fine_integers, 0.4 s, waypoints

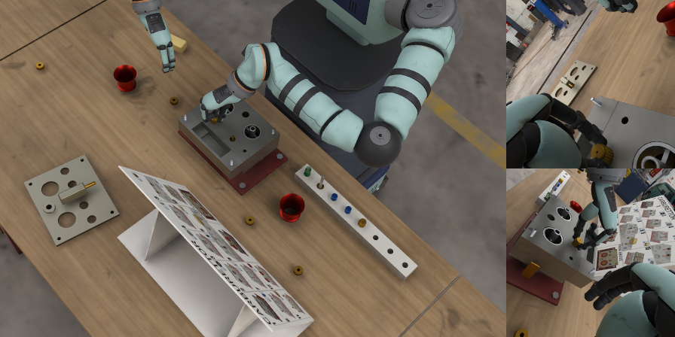R 476 -173 966, -1 1 -100, 36 93 0, 54, tips 13 6 105, 18 73 105, 3 72 105. L 478 4 916, 0 0 -100, -92 40 0, 2, tips 8 -29 104, 19 -49 106, 6 -38 59. Base. Camera 1048 630 2143, -38 -33 -86, -73 68 6
47554,-17285,96607,-5662,-30833,-64,5416,1284,570,10468,1775,7251,10547,305,7240,10488,47785,361,91589,-17249,26224,-48,155,762,-2926,10429,1947,-4926,10585,587,-3755,5853,0,0,0

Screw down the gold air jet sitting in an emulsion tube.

47570,-17291,96598,-5662,-30834,-53,5436,1298,575,10470,1772,7290,10545,310,7226,10483,47792,362,91544,-17270,26210,-28,107,-1,-2882,10418,2564,-4935,10596,586,-3754,5863,17,-21,-5
